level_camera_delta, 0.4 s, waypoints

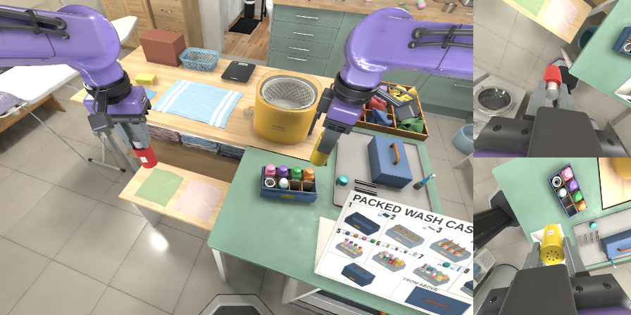R 202 351 321, 0 100 0, 46 0 89, 38. L -218 350 322, 0 100 0, 100 0 0, 23. Base. Head 0 52. Camera 742, 0 79 62, 100 0 0

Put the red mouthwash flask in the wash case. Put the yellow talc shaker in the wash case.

R499500499500501500463 L499500499500501500477 B516499399 E500500
